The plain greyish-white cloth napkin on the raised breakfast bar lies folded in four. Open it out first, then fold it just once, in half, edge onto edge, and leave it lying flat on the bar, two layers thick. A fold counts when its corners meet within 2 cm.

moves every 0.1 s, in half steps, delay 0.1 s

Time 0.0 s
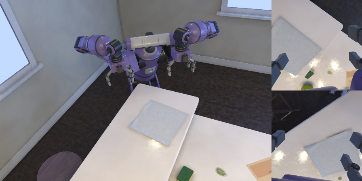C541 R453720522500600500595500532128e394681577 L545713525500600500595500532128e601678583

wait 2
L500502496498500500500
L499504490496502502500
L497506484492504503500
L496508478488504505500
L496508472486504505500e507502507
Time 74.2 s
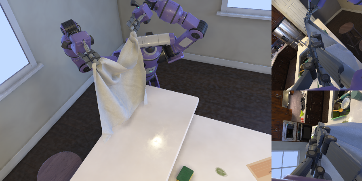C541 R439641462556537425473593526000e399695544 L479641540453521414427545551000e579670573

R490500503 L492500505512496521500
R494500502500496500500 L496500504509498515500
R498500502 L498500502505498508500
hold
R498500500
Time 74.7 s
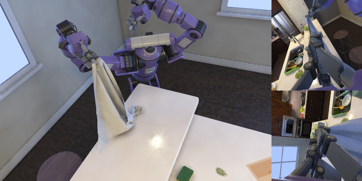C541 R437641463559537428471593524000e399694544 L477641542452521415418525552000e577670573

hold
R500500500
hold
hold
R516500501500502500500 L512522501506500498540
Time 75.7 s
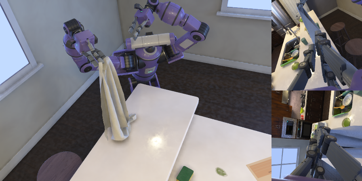C541 R446640464557537426473593525000e400695543 L483653542454533418419523554016e582674571

R565496515500506498500 L544590500529498488540
R563498517500506498500 L546592498529498486529
R557498517500506498500 L542596497531496486500
R553496520500506498500 L538594497533496487500
R550494524498506498500 L537596495533496485500
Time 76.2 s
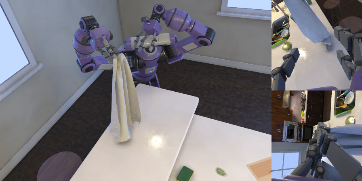C541 R462640468553536423476593527000e402693541 L495677542460557428420517558085e592683569

R548494526498504498500 L537596493534496483500
R548496526500504500500 L537594493533494485500
R546496526500504500500 L537594493533494485500
R542496525500504498500 L535588495529496484500
R536496523500504498500 L529578494527496486500
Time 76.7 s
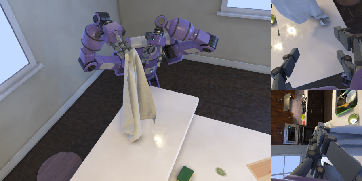C541 R476638474549535420478594527000e407690539 L505704540473581449420510559085e596693565

R531498519500504500500 L522564496523498490500e510514501
R525498514 L518550497519498491500e517498515
R519498512500502500500 L514534499513498493500e509498509
R509498509 L510522499508498497500e502504500
R504500502 L504512498
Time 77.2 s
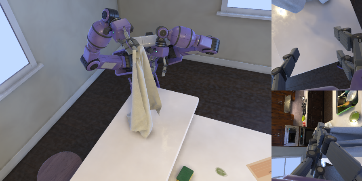C541 R484638479546534418480594528000e410688538 L511720539482592465419507558085e600696565

hold
hold
hold
hold
hold
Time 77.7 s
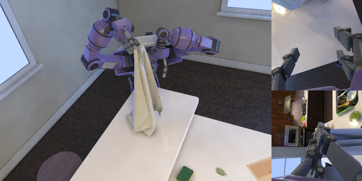C541 R484638479546534418480594528000e411687538 L512721539483593466419506558085e600697565

L505508492494502504500
L509516485489504511500
L514522479485506517500
L518526473480508518500
L521528470478508520500
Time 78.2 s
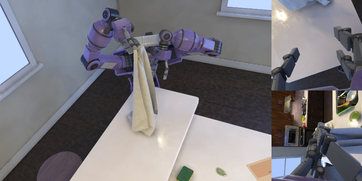C541 R484638479546534418480594528000e411687538 L514724536476589460420505560085e606703567

L519530469478508522500
L519530469478508524500
L521530470478508524500
L521530470478508522500
L521532470478508522500
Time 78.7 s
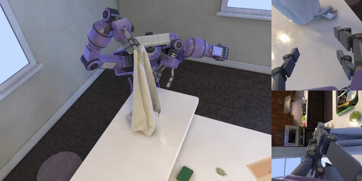C541 R484638479546535418480594528000e411687538 L519733527455571446424501565085e622721578

L521532470476510522500
L518530471476508522500
L518524475480506520500
L516520479485506517500e520540548
L511514485489504511500e513526533
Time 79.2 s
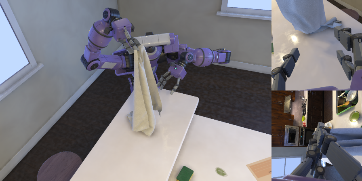C541 R485638479546535418480594528000e411687538 L524741519438548438429500571085e633739593

L505510490493502507500e507514519
L502506496e503510508
Le500502502
L500500500500500500500
hold
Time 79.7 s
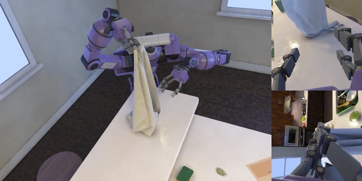C541 R484638479546535418480594528000e411687538 L526743517434541437431500572085e635743598

hold
hold
R505500516 L509500511500500498500
R509500533e504502496 L522498522502500496500
R514500547e509504491 L531494533504500496500
